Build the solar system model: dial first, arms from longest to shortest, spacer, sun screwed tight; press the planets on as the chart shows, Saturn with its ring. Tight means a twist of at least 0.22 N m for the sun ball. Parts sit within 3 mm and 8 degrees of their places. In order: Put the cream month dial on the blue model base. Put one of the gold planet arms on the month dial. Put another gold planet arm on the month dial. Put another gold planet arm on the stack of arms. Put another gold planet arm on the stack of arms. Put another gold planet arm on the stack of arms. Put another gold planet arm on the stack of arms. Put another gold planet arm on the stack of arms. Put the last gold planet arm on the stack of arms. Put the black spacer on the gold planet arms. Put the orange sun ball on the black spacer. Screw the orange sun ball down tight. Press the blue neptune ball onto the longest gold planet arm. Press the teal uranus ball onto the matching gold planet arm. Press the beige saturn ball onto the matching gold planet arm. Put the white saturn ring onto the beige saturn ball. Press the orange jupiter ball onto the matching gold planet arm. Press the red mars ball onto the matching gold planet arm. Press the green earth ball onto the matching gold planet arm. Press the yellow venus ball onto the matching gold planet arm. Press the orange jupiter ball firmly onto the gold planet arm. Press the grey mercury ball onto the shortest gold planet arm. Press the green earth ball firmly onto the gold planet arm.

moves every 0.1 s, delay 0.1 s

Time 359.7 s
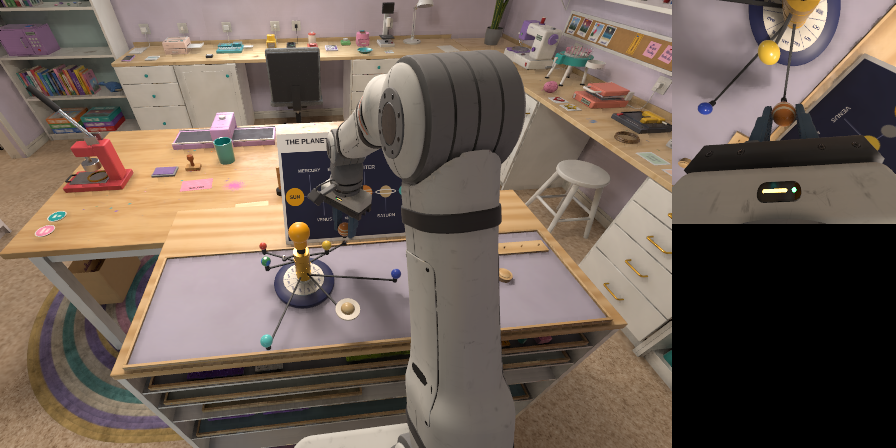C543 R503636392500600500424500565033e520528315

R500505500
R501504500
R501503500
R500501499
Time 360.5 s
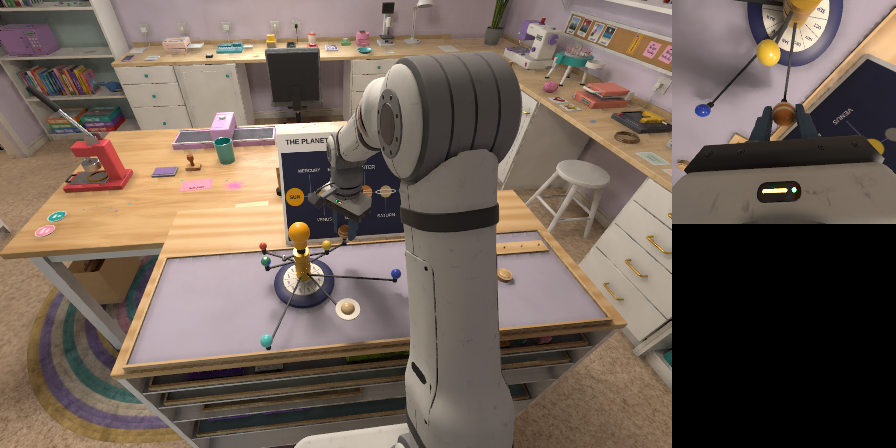C543 R503638392500600500424500565033e520529316

R500503500
R500504500
R500505500
R500505500
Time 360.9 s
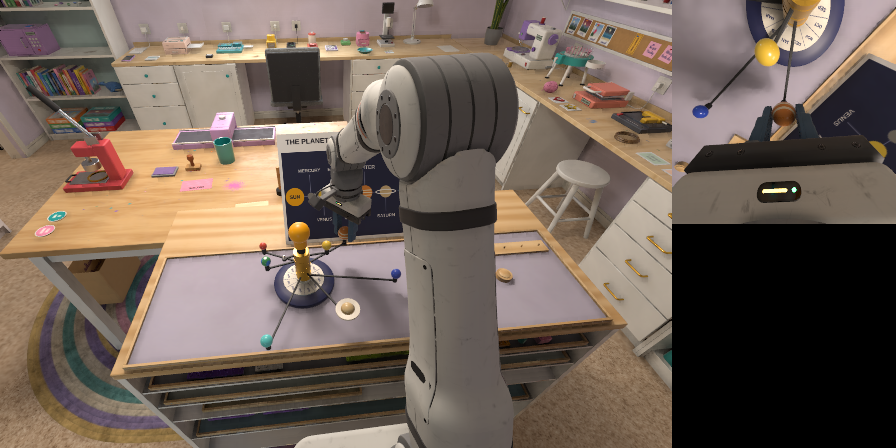C543 R503639392500600500424500565033e520529317

R500504500
R500503500
R500503500
R500503500
hold
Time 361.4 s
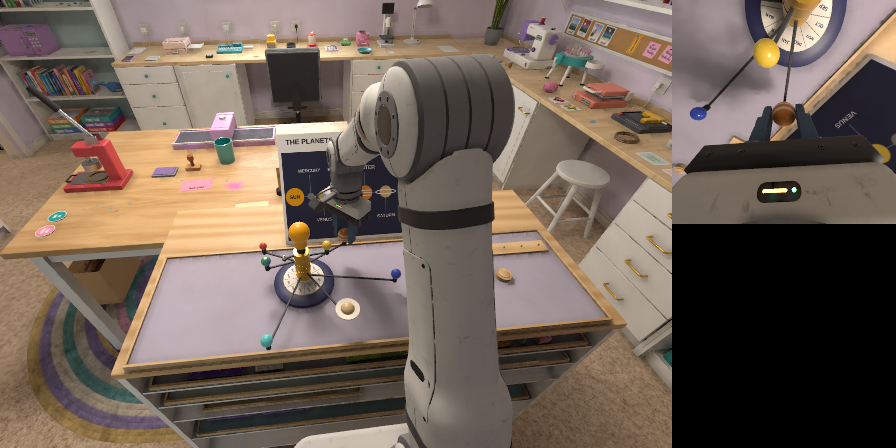C543 R503641392500600500424500565033e520529317

hold
R500502500
R500501500
R500500500
hold
R501500500
hold
hold
hold
hold
hold
R501500500500500500514
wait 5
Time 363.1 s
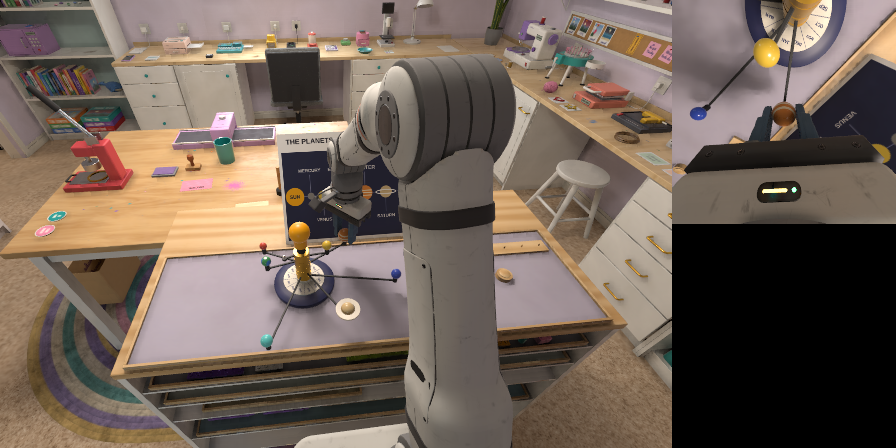C543 R503641392500600500424500565037e520529317

R500500500
hold
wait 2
R500495500
R500489500
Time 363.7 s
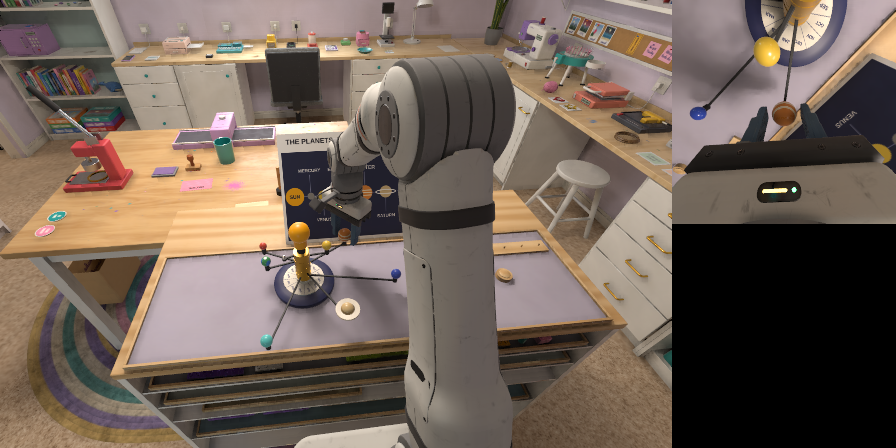C543 R503641392500600500424500565047e520529317

R500483499
R502480499
R514481500500502500500
R528485502500505500500
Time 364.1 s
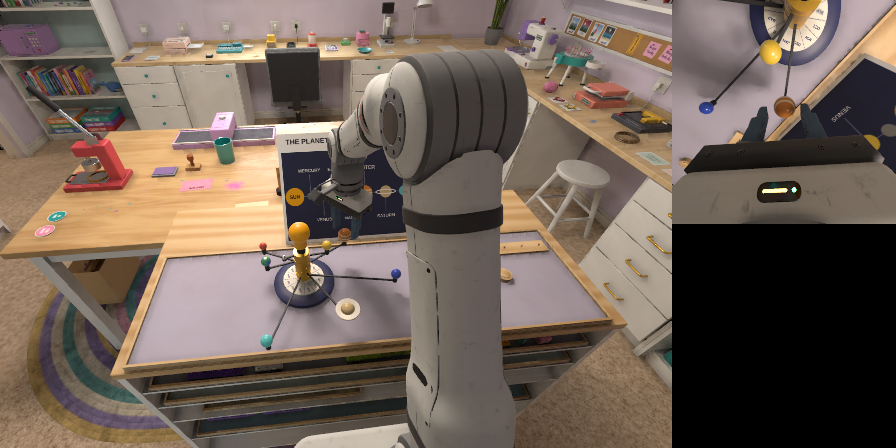C543 R504634392500600500424500565047e521528314

R539495503500506500500
R545504503500506500494
R547507503500507500500
R546507504500507499500
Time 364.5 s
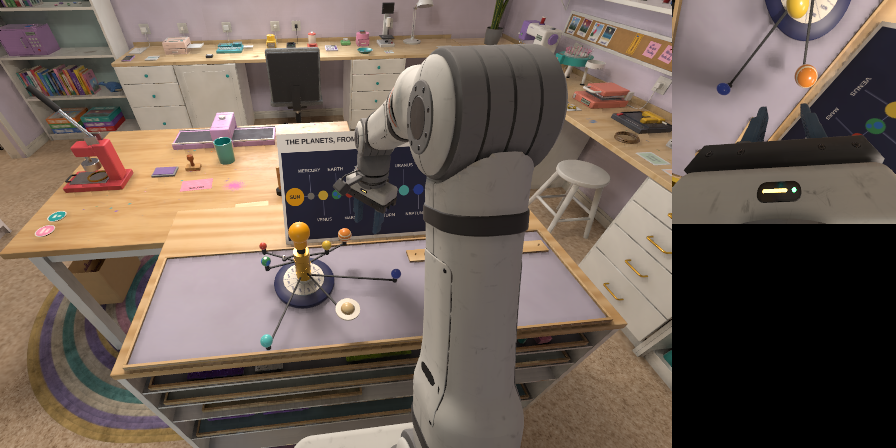C543 R519632393500600500430500571047e527526313

R546506504500507499500
R547506504500507500496
R549506503500507500500
R549506503500507499500
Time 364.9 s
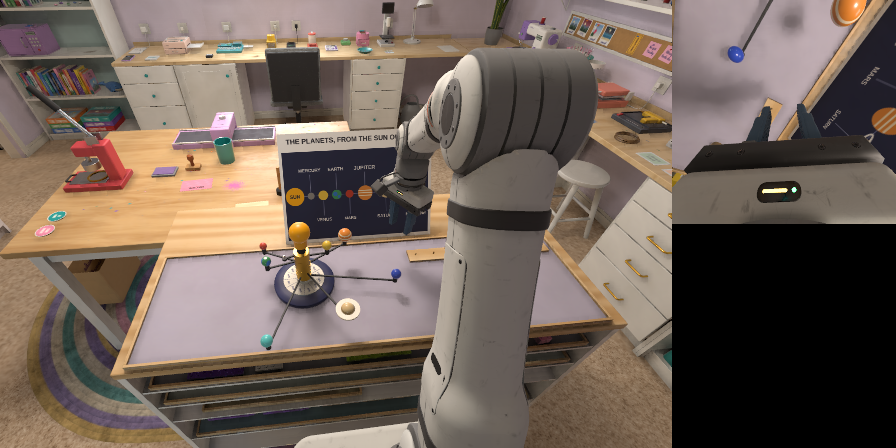C543 R540634395500600500438500578037e534528315

R547505503500507499500
R546505502500507500494
R546504502500507500500
R546505502500507499500
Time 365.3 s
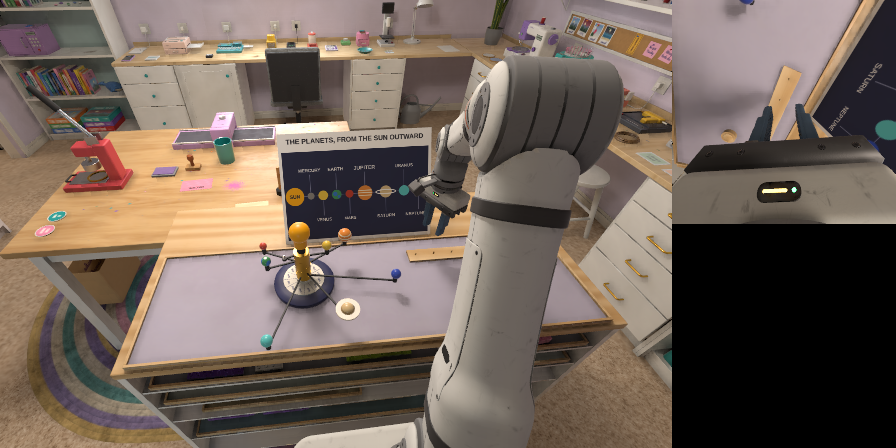C543 R561637396500600500446500584031e543530318

R547505504500507499500
R545507504500506499500
R537512503501505500500
R526518502501504500503
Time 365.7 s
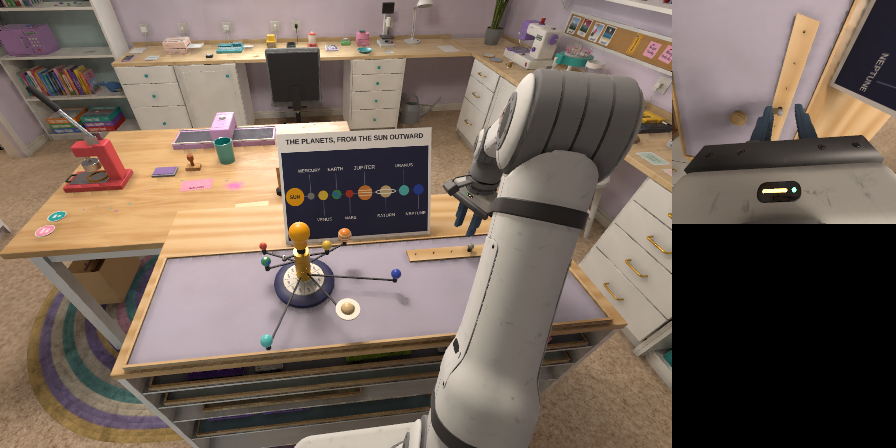C543 R581639397500600500455500589031e552534322

R514518501500502499500
R504516500
R499511500500500500496
R499507500
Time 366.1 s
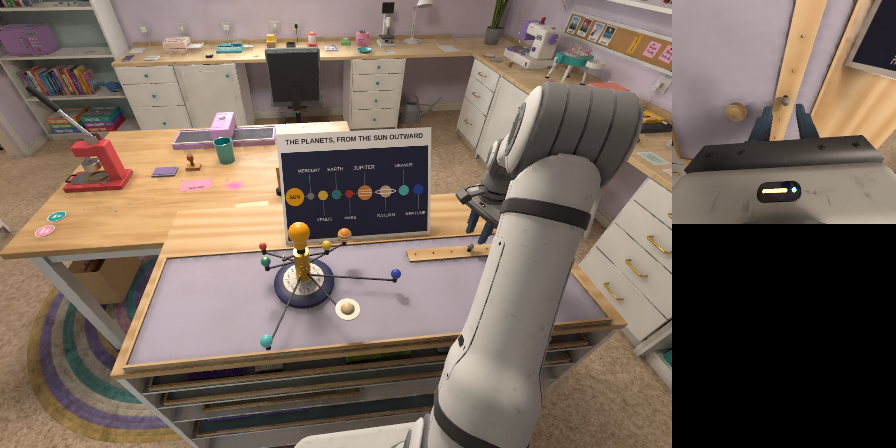C543 R588647398500600500459500591034e556538326

R500504500
hold
hold
hold
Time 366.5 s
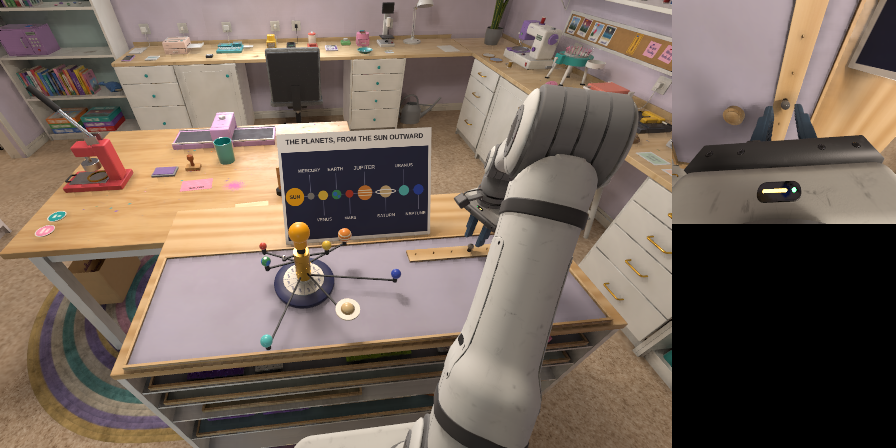C543 R588649398500600500459500591030e557539327

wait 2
R501503501500500500496
R501506502
R502509502
R502510501
R501511500
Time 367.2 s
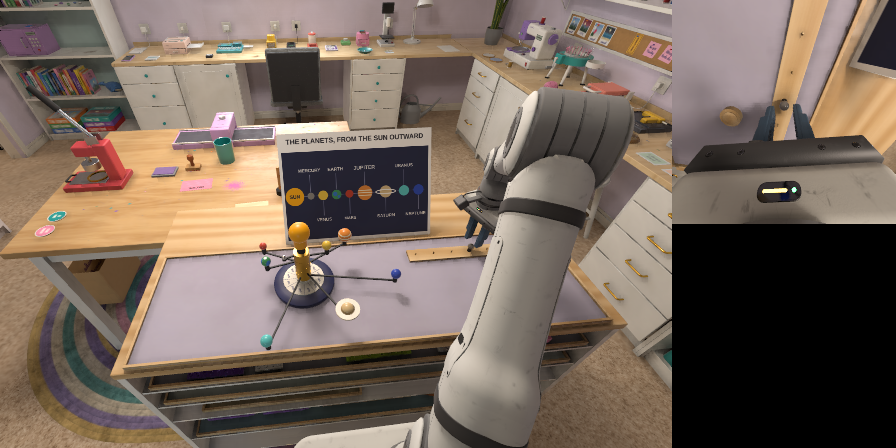C543 R589651399500600500459500591026e557541328

R500511499
R500510500
R500507500
R500505500
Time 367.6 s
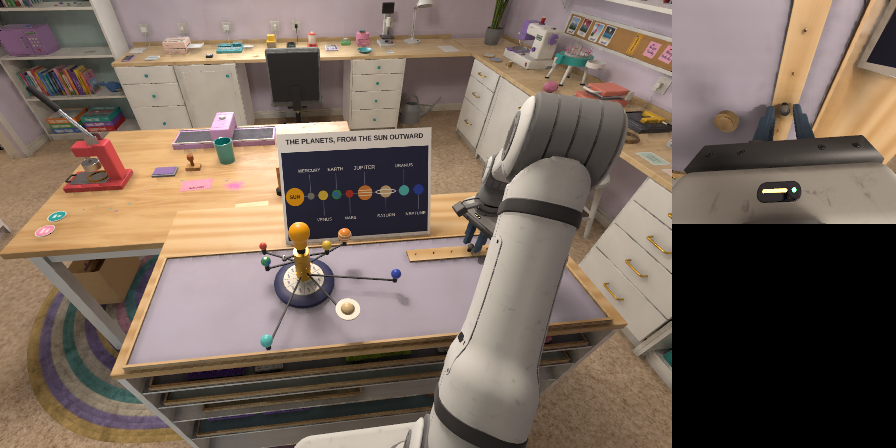C543 R589656399500600500459500591026e558542330

R500503500
hold
R500500500
hold
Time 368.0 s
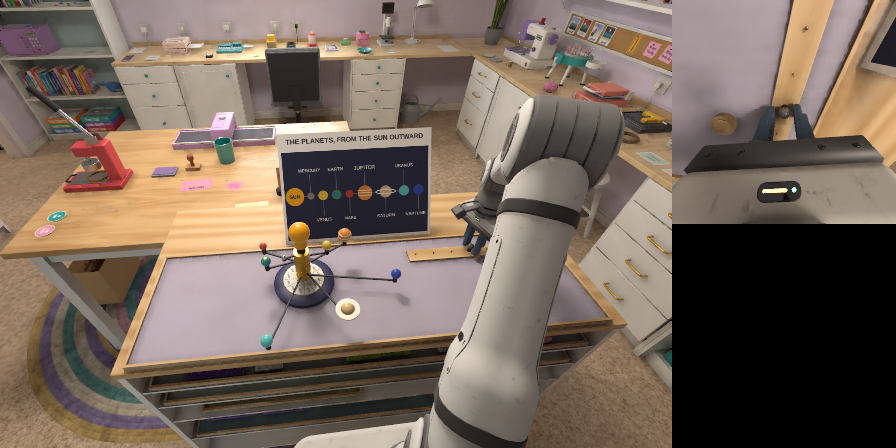C543 R589658399500600500459500591026e559543331

hold
R500500500500500500494
hold
R500500501
R500500501500500500494
hold
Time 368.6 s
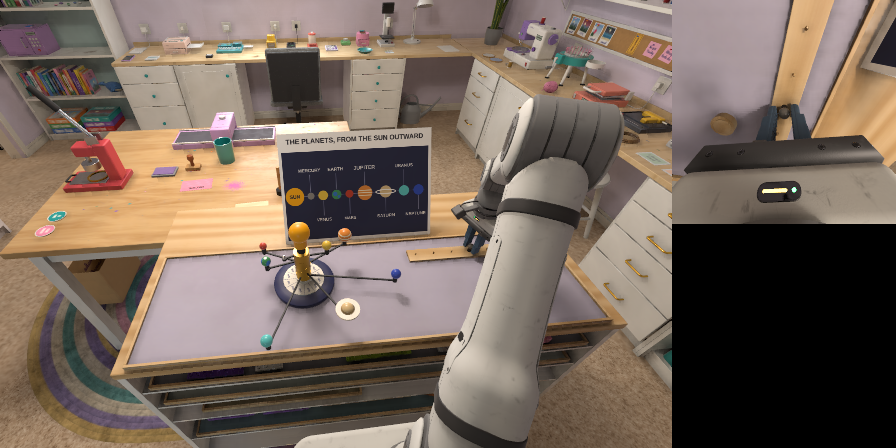C543 R589658399500600500459500591020e559543331

R500500500500500500495
hold
R500500499500500500495
hold
hold
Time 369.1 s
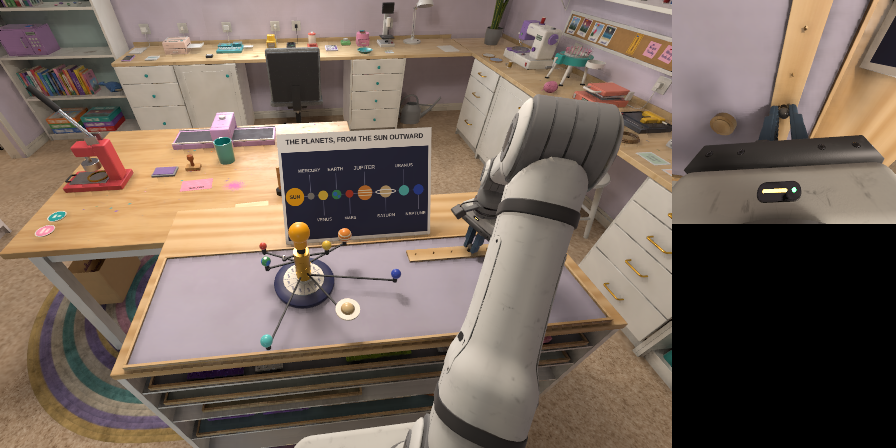C543 R589658399500600500459500591015e559543331

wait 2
R501499500
R501497500
R501493500
R500489499
R500481499
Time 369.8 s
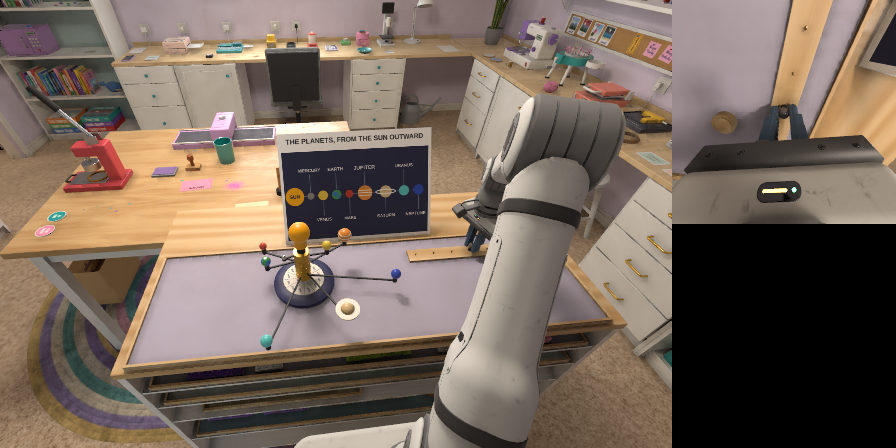C543 R589656399500600500459500591015e559543330

R499474499
R493471500
R484472501
R470477499
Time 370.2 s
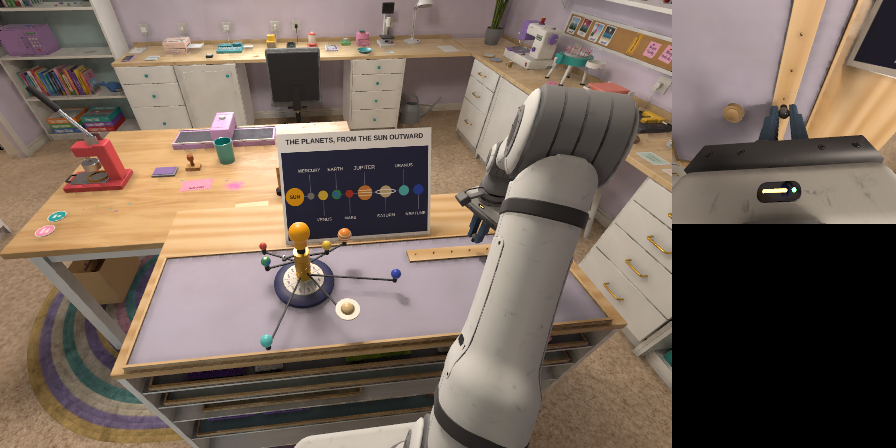C543 R588646399500600500459500591015e556539326

R458482498
R453485498
R453486500500500500500
R455487500
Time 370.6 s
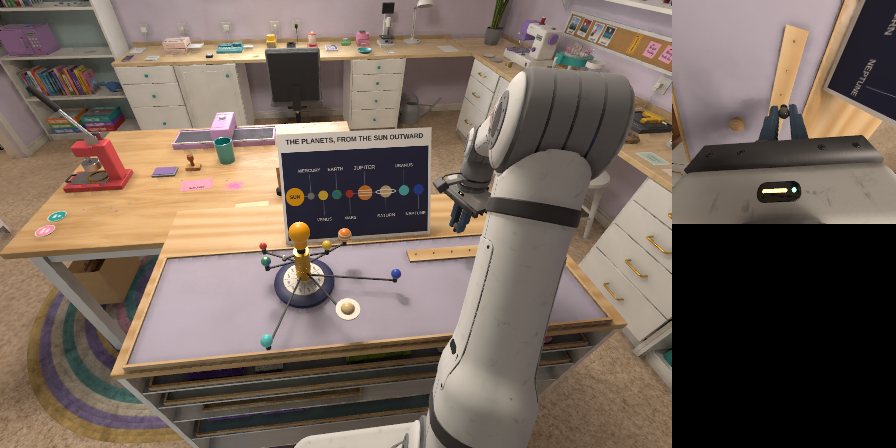C543 R572638398500600500459500591015e547533321

R456487499
R455486499
R453486498
R453486498
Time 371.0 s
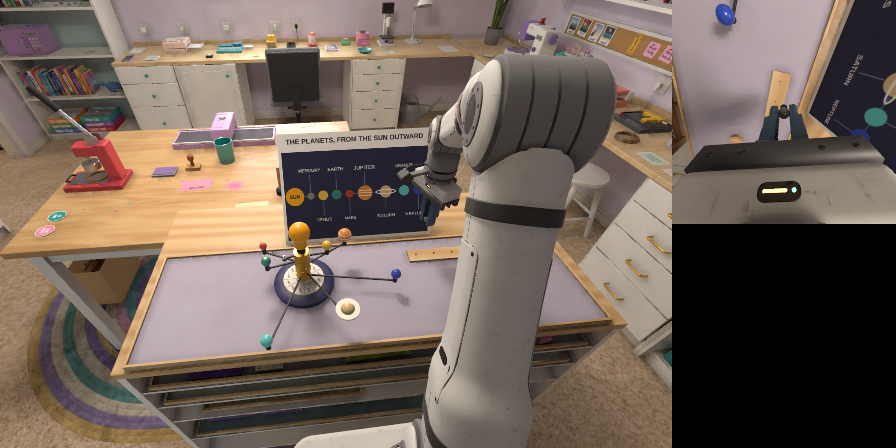C543 R552632398501600500459500591015e538529317

R454487498
R453488498
R452490497
R451493496
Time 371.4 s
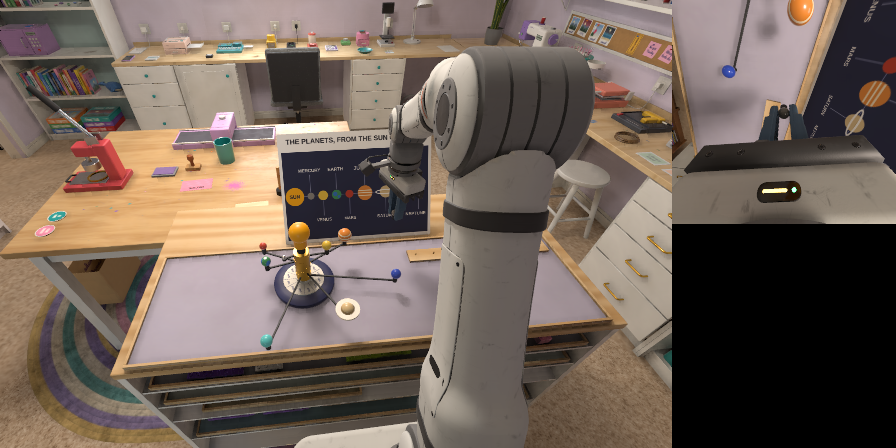C543 R531626397501600500459500591015e531527313

R451495495
R451496495
R452495496
R452496496
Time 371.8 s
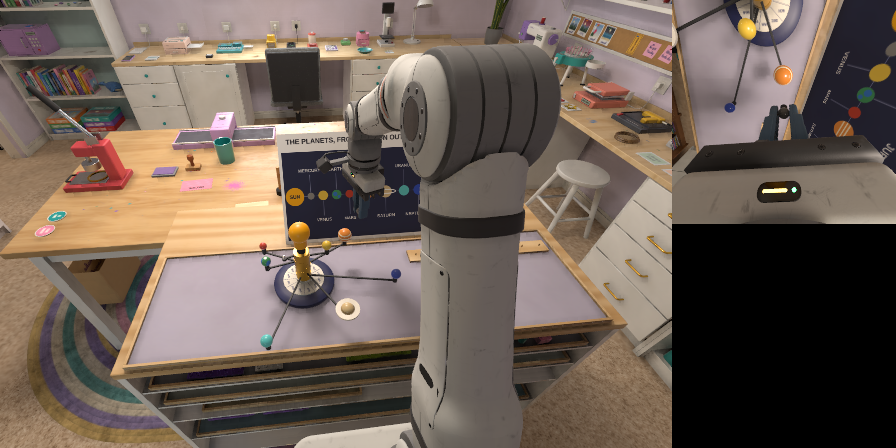C543 R510624395501600500459500591015e523526312

R451496495
R451498494
R452499494
R452497495
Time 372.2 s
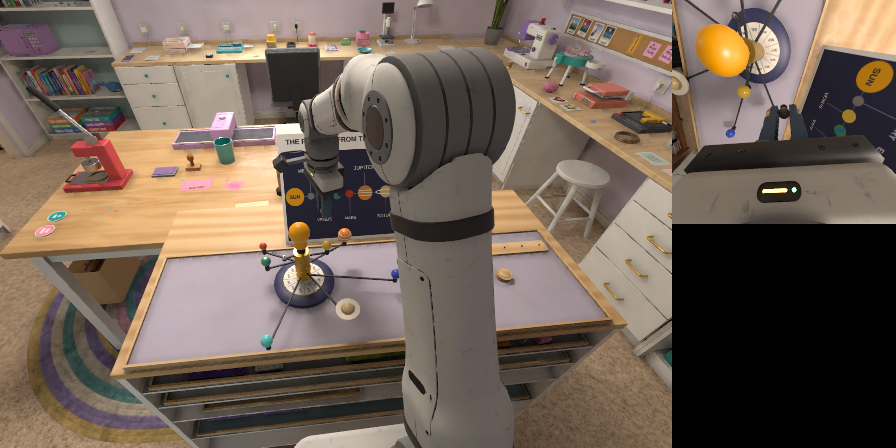C543 R488622393501600500459500591015e515527312

R452495496
R454495493
R460496488
R475496476
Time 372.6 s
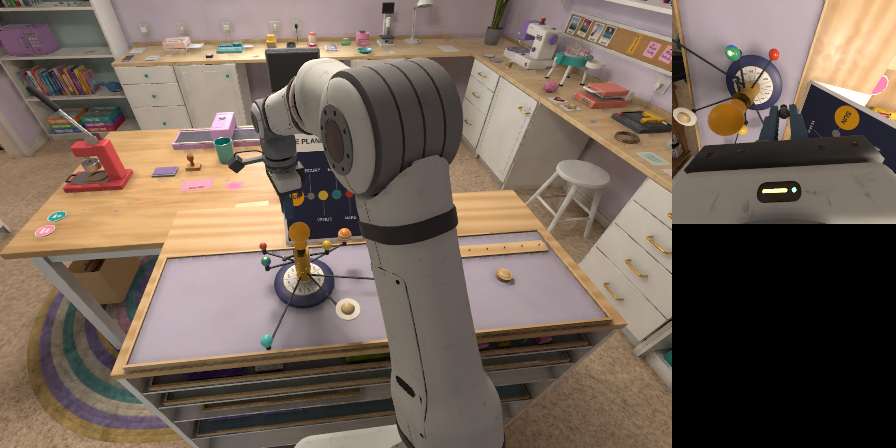C543 R467621391501600500459500591015e507530313

R489497465
R502498461
R509499464
R513502470
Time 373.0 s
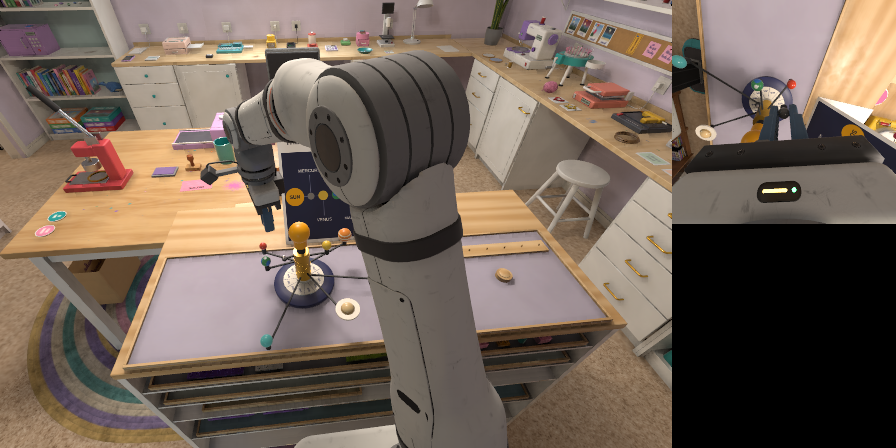C543 R461620378500600501458500591015e507526305

R513505476
R510507488
R508509498
R505510503
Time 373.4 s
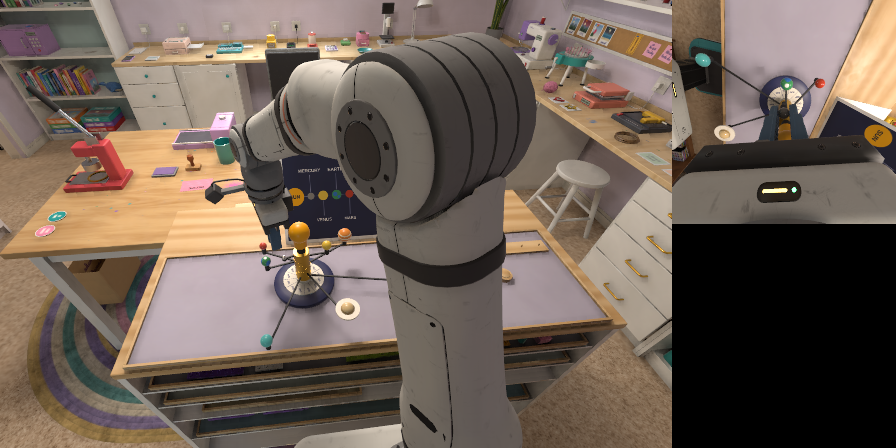C543 R466621368500600500459500591015e511522298

R504508502
R503505501
R502503501
hold
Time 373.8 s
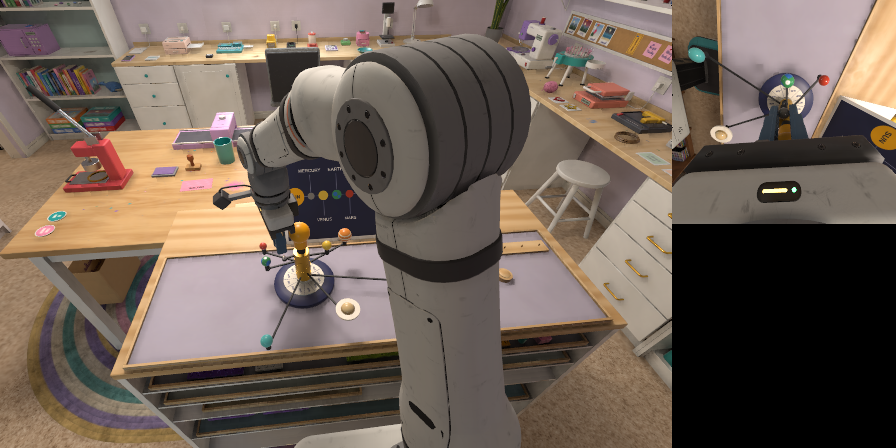C543 R468625369500600500459500591015e511523299

hold
hold
R501501500
R502503501
R503503501
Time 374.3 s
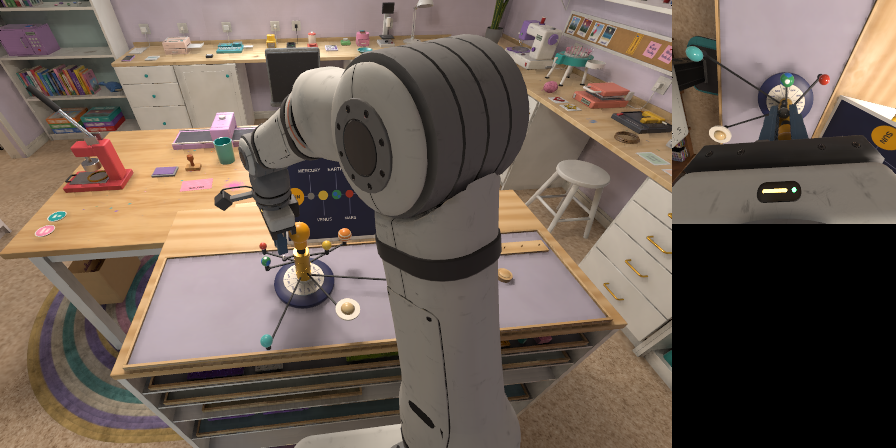C543 R468626369500600500459500591015e511523299

R503503501
R502504501
R501504501
R501503501
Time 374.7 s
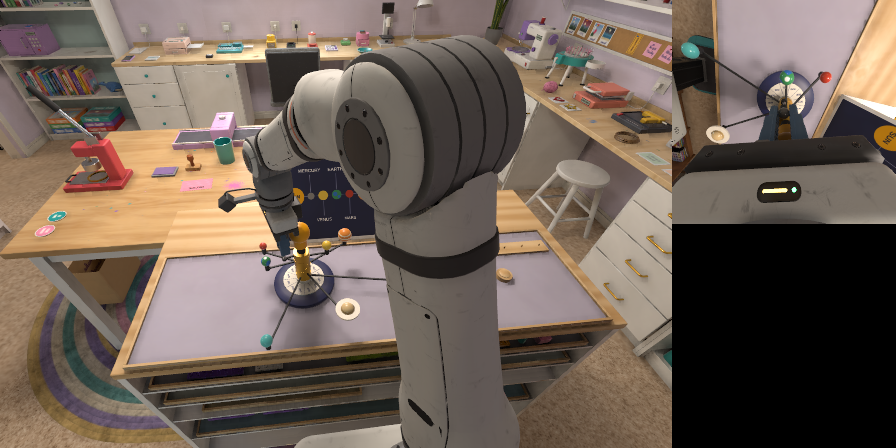C543 R469627369500600500459500591015e511523300

R500503501
hold
R500502500
hold
